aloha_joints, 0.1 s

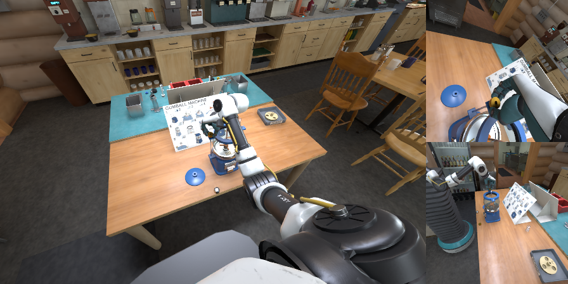R joints 31 14 90 36 -90 -31, 562 -256 289, 0 0 -100, 79 61 0, 18, tips 15 30 124, 24 62 125, 6 63 125, -10 40 60, -21 40 55. Torso joints 459. Base. Head -25 48. Camera 63 -38 839, 61 -28 -74, -42 -91 0
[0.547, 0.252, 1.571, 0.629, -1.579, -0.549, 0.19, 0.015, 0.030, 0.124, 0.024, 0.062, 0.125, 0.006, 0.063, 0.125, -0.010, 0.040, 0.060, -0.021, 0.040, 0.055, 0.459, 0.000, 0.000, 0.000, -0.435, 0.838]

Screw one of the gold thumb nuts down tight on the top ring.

[0.469, 0.110, 1.671, 0.175, -1.494, -0.079, 0.04, 0.017, 0.049, 0.118, 0.022, 0.053, 0.122, 0.005, 0.053, 0.121, -0.010, 0.041, 0.057, -0.021, 0.040, 0.053, 0.459, 0.000, 0.000, 0.000, -0.432, 0.839]
